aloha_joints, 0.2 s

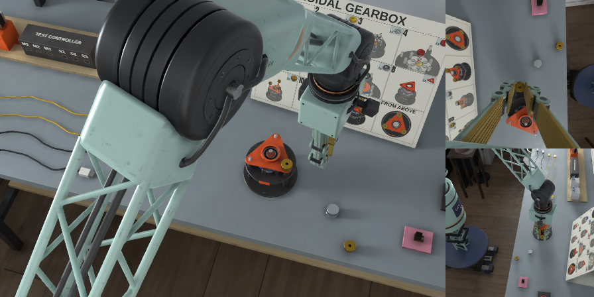R joints 21 43 95 -1 42 -96, 801 -296 134, 0 -1 -100, -97 24 0, 24. Torso joints 165. Camera 158 -328 1204, 48 19 -86, 29 -96 -6
[0.363, 0.747, 1.653, -0.014, 0.739, -1.683, 0.14, 0.165]

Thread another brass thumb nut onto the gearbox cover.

[0.329, 0.737, 1.646, 0.000, 0.758, -1.991, 0.07, 0.165]
